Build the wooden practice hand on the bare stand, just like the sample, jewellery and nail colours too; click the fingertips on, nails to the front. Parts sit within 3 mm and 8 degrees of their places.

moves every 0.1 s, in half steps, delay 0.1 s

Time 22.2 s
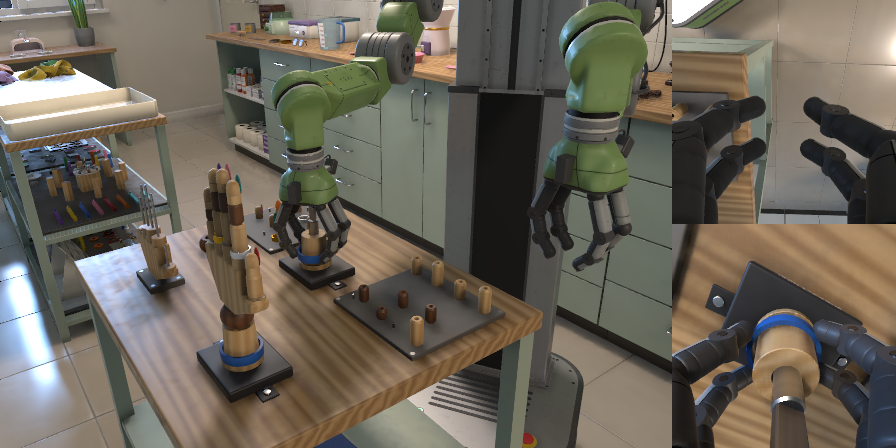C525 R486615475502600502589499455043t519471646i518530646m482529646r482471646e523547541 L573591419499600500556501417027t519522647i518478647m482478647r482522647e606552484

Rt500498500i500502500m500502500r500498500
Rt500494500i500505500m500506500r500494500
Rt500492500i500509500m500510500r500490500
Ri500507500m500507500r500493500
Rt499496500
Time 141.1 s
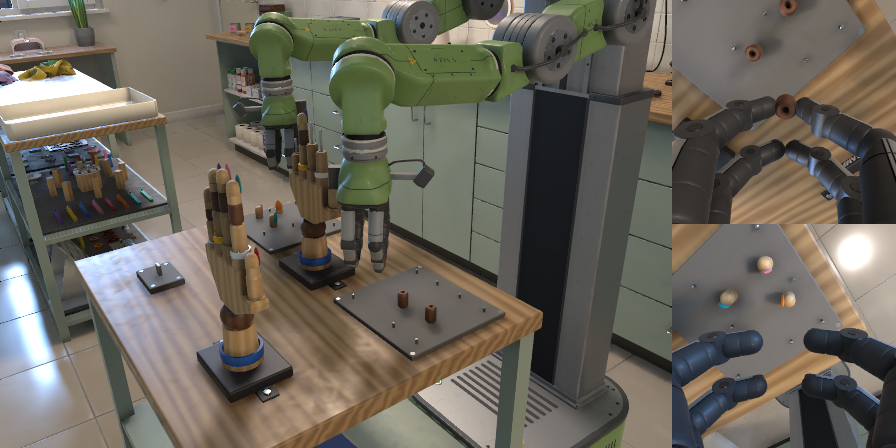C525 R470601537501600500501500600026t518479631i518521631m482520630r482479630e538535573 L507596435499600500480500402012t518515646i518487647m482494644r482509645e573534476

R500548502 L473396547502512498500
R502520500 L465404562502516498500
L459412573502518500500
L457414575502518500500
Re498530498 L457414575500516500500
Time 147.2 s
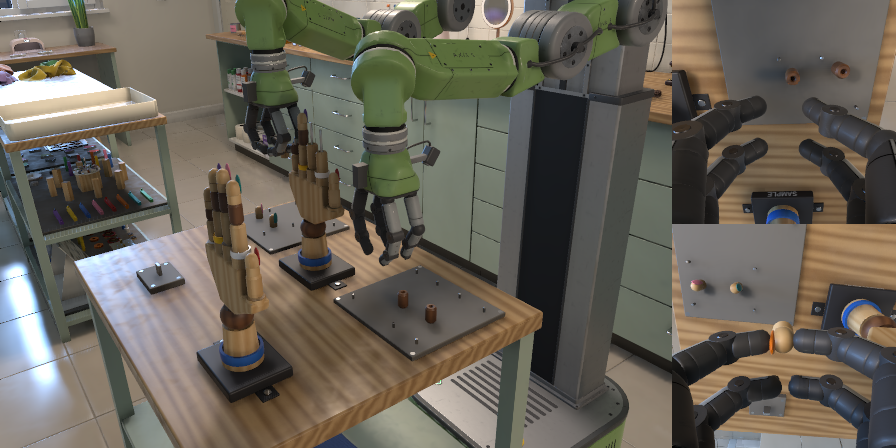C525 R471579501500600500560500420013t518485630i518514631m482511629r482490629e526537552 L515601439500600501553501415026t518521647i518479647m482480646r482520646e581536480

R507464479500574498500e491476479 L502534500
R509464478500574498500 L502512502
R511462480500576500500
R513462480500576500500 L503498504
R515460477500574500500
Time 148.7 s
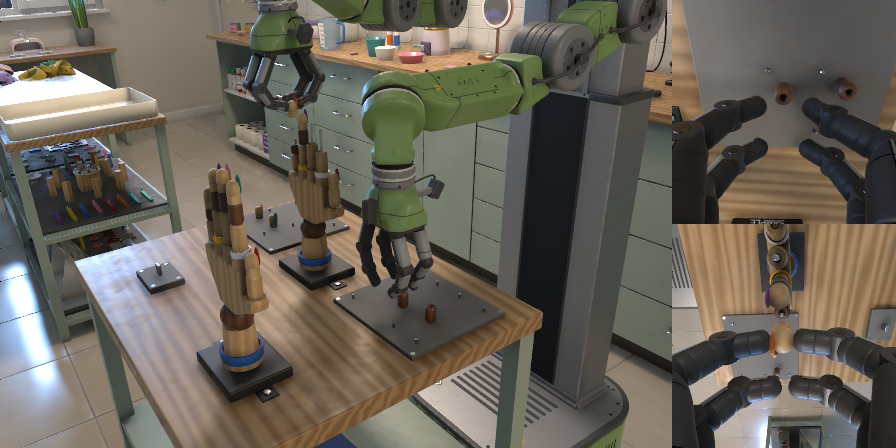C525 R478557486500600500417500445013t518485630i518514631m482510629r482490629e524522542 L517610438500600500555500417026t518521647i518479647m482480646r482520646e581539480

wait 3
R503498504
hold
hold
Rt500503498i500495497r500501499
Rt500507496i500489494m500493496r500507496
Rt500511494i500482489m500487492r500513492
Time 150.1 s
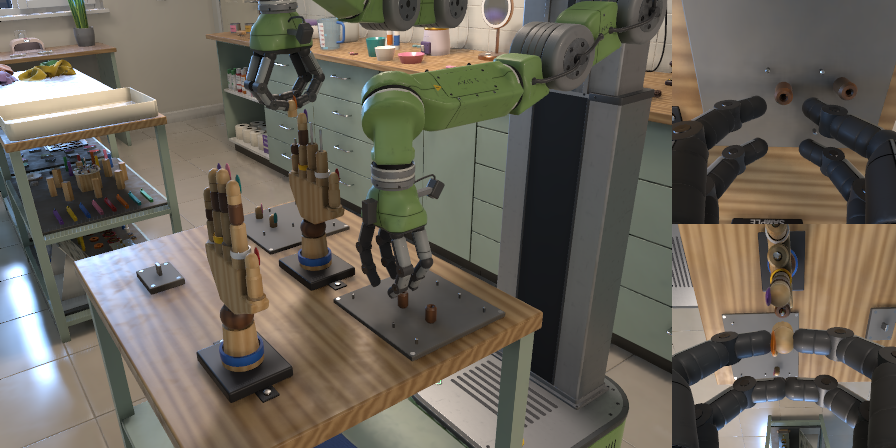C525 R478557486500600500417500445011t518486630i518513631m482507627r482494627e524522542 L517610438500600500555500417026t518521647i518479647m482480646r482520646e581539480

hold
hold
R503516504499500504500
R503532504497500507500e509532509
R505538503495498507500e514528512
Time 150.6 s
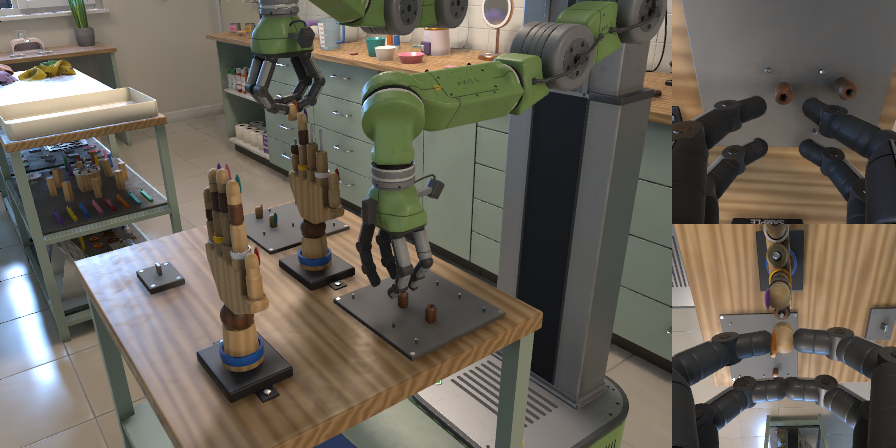C525 R478559486499600500417499445011t518487630i518513631m482507627r482494627e525524542 L517610438500600500555500417026t518521647i518479647m482480646r482520646e581539480

R504534501495498507500e512526514
R504526501e507524505 Le498500498
R502514502
R500506502
hold
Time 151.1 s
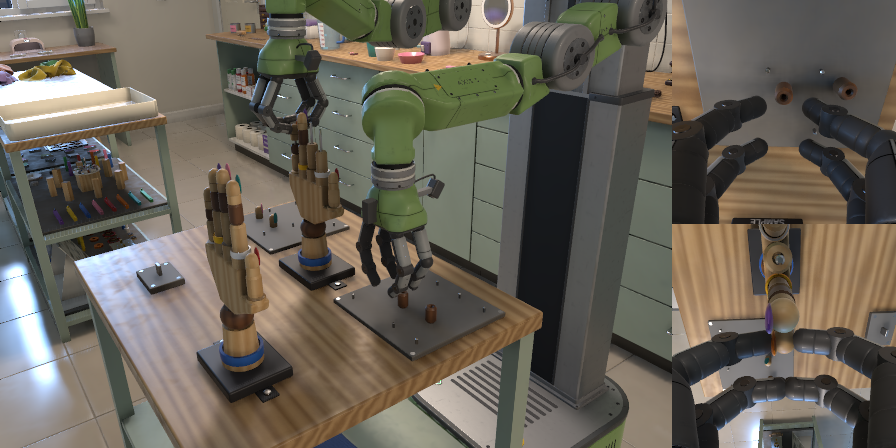C525 R479566486495600497417494444011t518487630i518513631m482507627r482494627e528530545 L517610438500600500555500417026t518521647i518479647m482480646r482520646e581539480

R499504506498500498500
R498504510493500497500
R498504512493500495500
R498506512493500495500
R499508506
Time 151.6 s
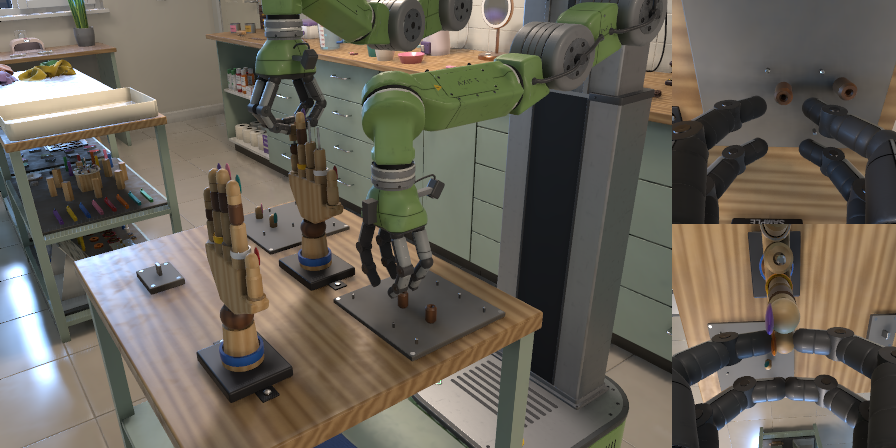C525 R478567488498600493417494444011t518487630i518513631m482507627r482494627e527532546 L517610438500600500555500417026t518521647i518479647m482480646r482520646e581539480

R501514504
R501518504
R503522504
R503526504
R503528504
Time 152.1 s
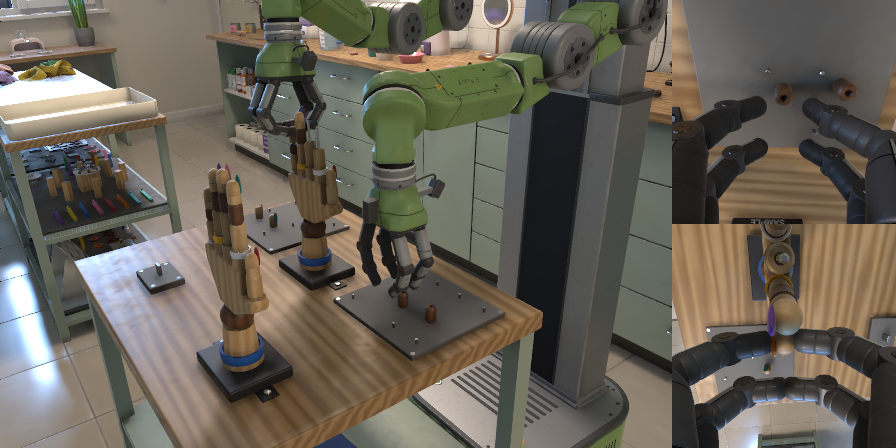C525 R478569488498600490417493444011t518487630i518513630m482507627r482494627e527534547 L517610438500600500555500417026t518521647i518479647m482480646r482520646e581539480

R501520504
hold
hold
R501508504
R500500502
R502498500506500501500
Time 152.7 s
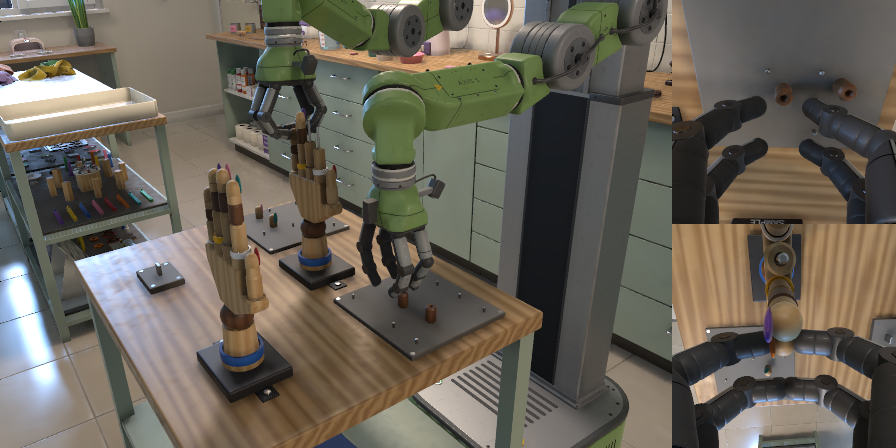C525 R478570488498600491417493444011t518486630i518513630m482507627r482494627e527534548 L517610438500600500555500417026t518521647i518479647m482480646r482520646e581539480

R506498497507500505500t500510495i499483491m500490494r500510494 L500498502
R508498497507500505500t500504498i500494497m500496498r500504498
R508498497507500503500t500499500i500499500m500501500r500499500
R506500497505500503500t500499500i500501500
Rt500498500i500502500m500502500r500498500
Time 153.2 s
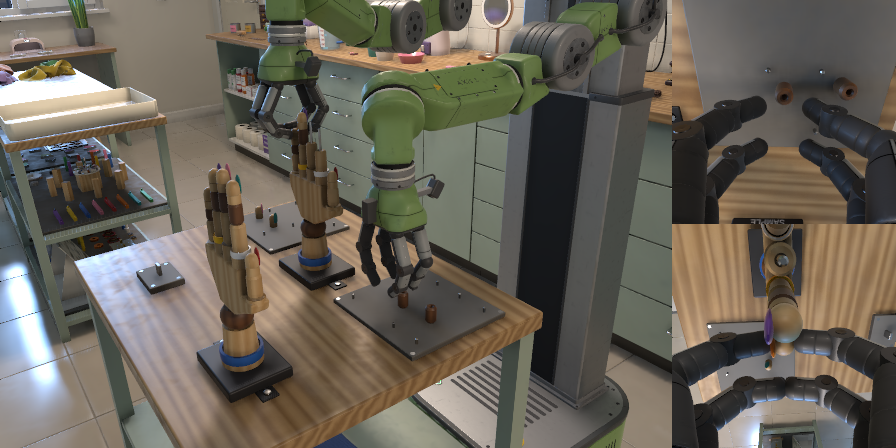C525 R479569487496600496417494444013t518485630i518514630m482507627r482494627e528533546 L517610438500600500555500417026t518521647i518479647m482480646r482520646e581539480

Rt500498500i500502500m500503500r500497500
Rt500494500i500505500m500508501r500492501
Rt500493500i500507500m500510502r500489502
Rt501497500i500505500m500509502r500490502
Rm500506502r500493502
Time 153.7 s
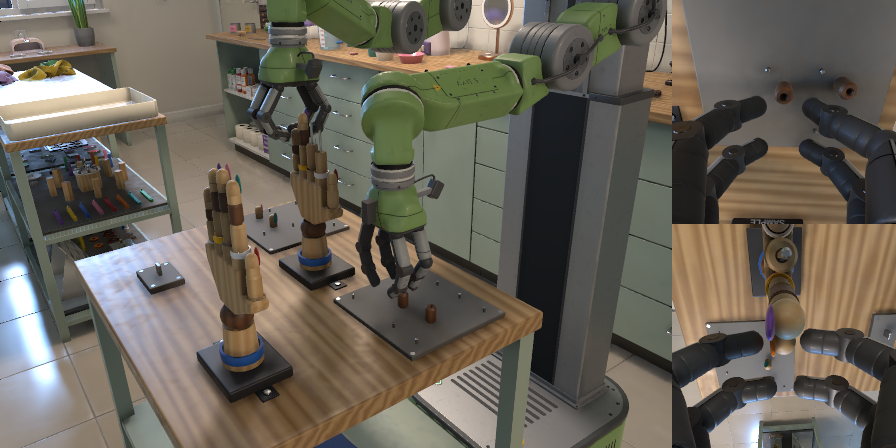C525 R479569486495600497417494444026t518478630i518520630m482516629r482485629e528533545 L517610438500600500555500417026t518521647i518479647m482480646r482520646e581539480

hold
R500494502m500502501r500498501 L500508502
R500486502 L500526502
R501474504 L500536502t500495500i500505500m500504500r500496500
R498458510 L500532502m500509500
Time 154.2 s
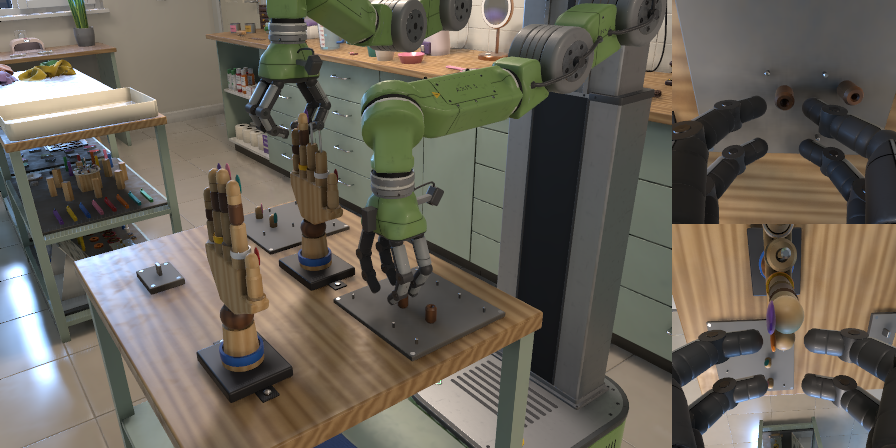C525 R479567487495600497417494444026t519479630i518521630m482520630r482480630e528532545 L517614438500600500555500417026t518521647i518479647m482480646r482520646e581540480

R491456520502488500500e493456507 L500520502t500495500i500505500m500504500r500495500e498508498
R480466529502460500500e495470505 L502508502t500495500i500505500m500505500r500495500e497502496
R471482537502438502500 Lt500495500i500505500m500504500r500496500
R471500537505430503500 Lt500499500i500502500m500501500r500498500
R473512535505428503500 Lt500497498i500506497m500504498r500496498
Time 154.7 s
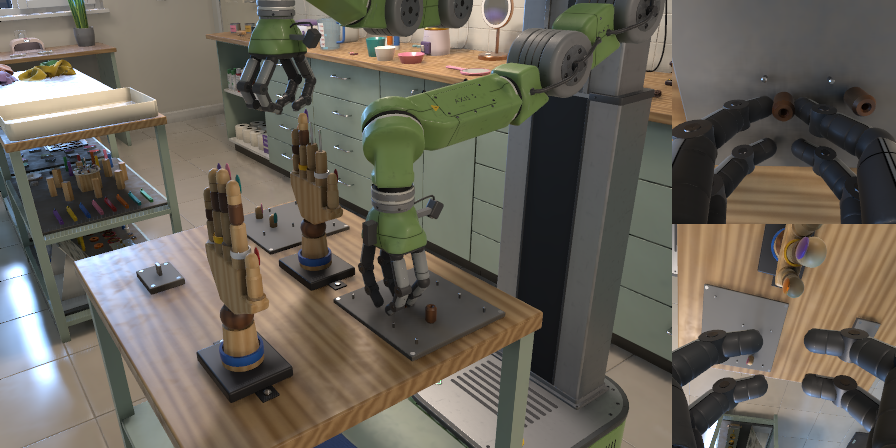C525 R474559493495600496441494420026t519479630i518521630m482520630r482480630e526525548 L517618438500600500555500417013t518513647i518485647m482487646r482514646e581542480

R475526534503428504500 Li500507497m500504498r500496498
R473538537503428504500 Lt500494498i500508497m500505498r500495498
R474550540503428506500 Li500507498
R476556540501428506500 L500488502
R479556538501428506500 L498470502
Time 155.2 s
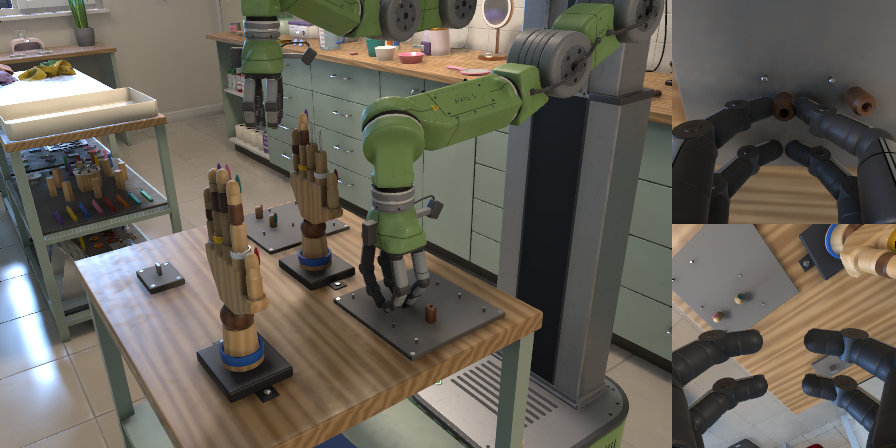C525 R466570503494600496506496400026t519479630i518521630m482521630r482480630e526528554 L517618438500600500555500417011t518513647i518486647m482492644r482509644e581542480

R481554533501428506500 L493446509500492500500
R485552531499430504500 L485418519502478500500
R489552532499430504500 L476400526502468500500
R487550534499428506500 L470394531500462500500
R489550534497428507500 L469394535500458498500
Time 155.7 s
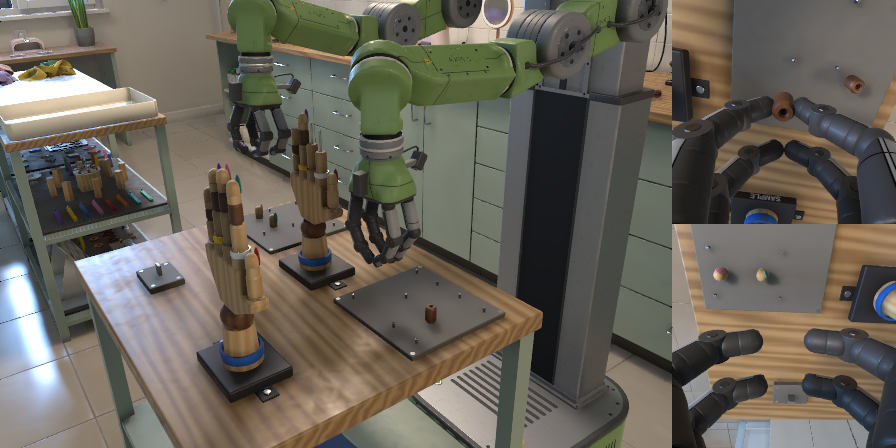C525 R461585511495599491568497427026t519479630i518521630m482521630r482480630e527534561 L512598442499600500569501428011t518513647i518486647m482493644r482508644e580535481

R489550536497428505500 L467392535502456498500
R490554538497428505500 L467392535502456500500
R490554538495428505500 L467392535502458500500e470446503
R492556540494430503500 L467392537502458500500
R492558540496430503500 L468392539502460500500e462450504
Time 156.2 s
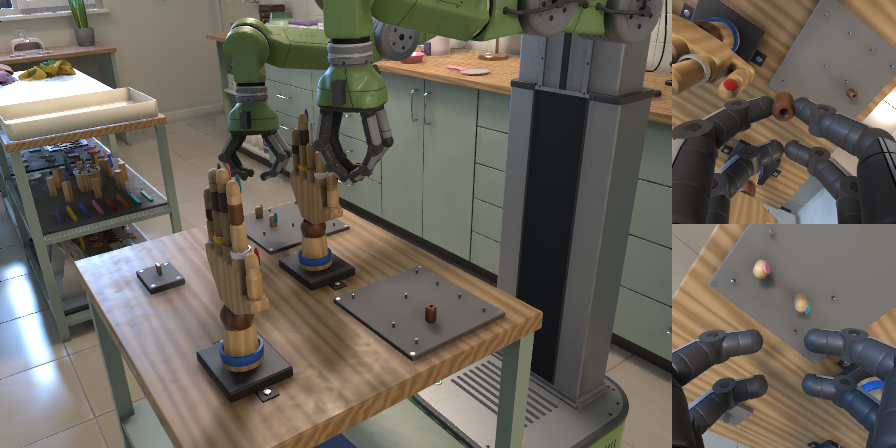C525 R458600521500599485599499487026t519479630i518521630m482521630r482480630e527539566 L503568452500600500592500461011t518513647i518486647m482493644r482508644e574520483

R493554533496440503500 L462400544502460500500e456456505
R495540523496460503500e490506504 L453412552500456498500e451450510
R500526512498478502500 L452434554500458498500e453454513
L461464547500466500500e461476512
L475484532500478502500e475492508
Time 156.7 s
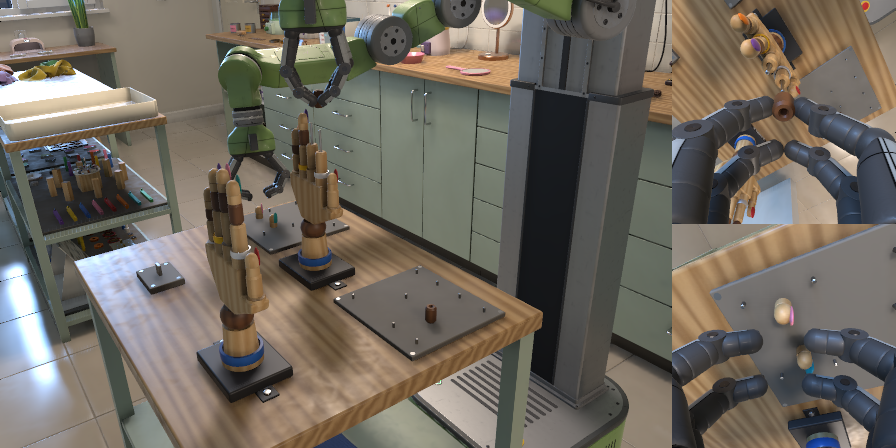C525 R456611528505598483596500527026t519479630i518521630m482521630r482480630e524541569 L491546465500600500600500499011t518513647i518486647m482493644r482508644e563506486

Re491474497 L492494513502490502500e488500502
hold
Re491476495 L504500499
Re491478495
Re491478495
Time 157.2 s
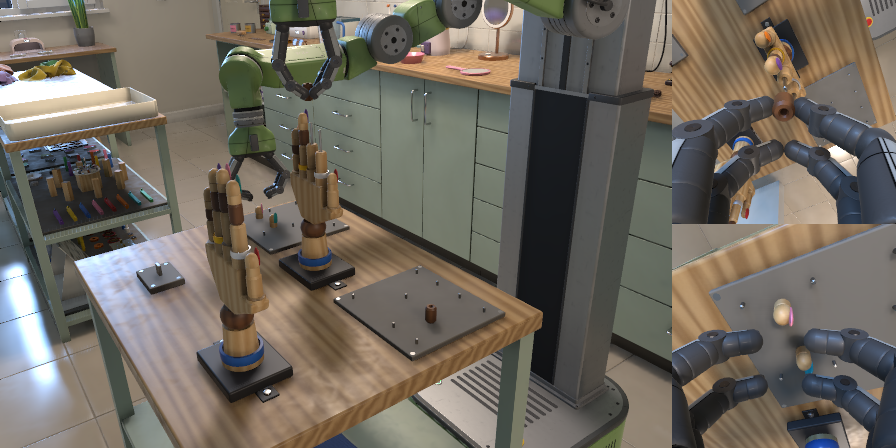C525 R457611528505598483596500527026t519479630i518521630m482521630r482480630e524540569 L489545468500600501600500506011t518513647i518486647m482493644r482508644e560505487

Re491476495
R502498500
L504498499
hold
hold
hold
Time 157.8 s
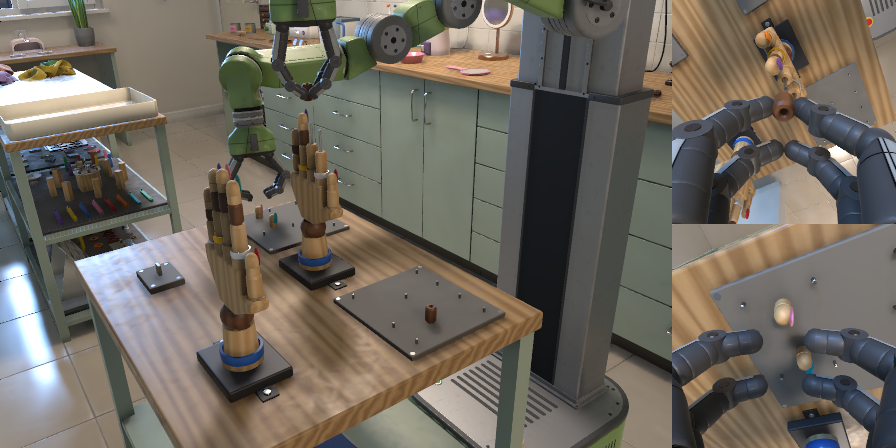C525 R456611528505598483596500527026t519479630i518521630m482521630r482480630e524540569 L488545468500600501600500506011t518513647i518486647m482493644r482508644e560505487

L504512499498500500500
R502502500 L506524499
R504520499500498500500 L506530499498500500500
R506536499t500503500i500498500m500498500r500502500 L506528499
R504540499500498500500t500506500i500492500m500495500r500505500 L504526501
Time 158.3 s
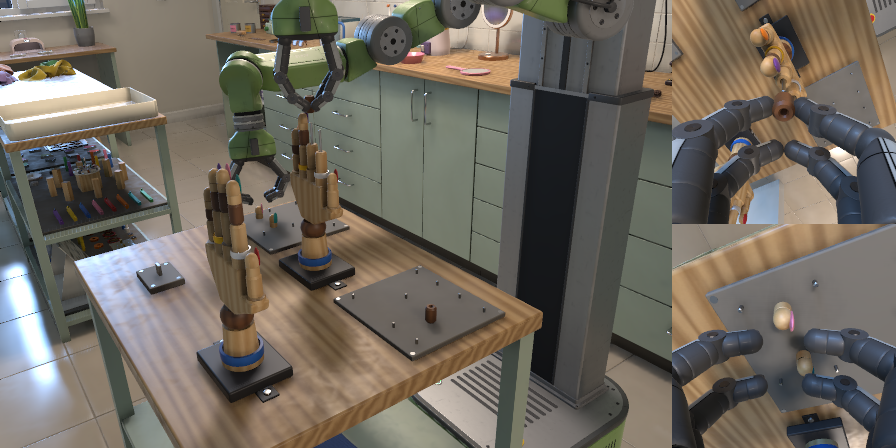C525 R457615528505598483596500528026t519479630i518521630m482520630r482480630e524541569 L489550468500600499600500506011t518513647i518486647m482493644r482508644e561509487

R502530500i500490500 L502524500
R502516500i500495500m500495500r500505500 L502532500
Rt500502500i500496500m500495500r500505500 L504538499t500497499i500506498
Rt500497500i500499500m500498500r500502500 L504536499t500499500i500502500
Rt500499499i500496498m500498499r500502499 L504526499t500501500i500499500m500499500r500501500
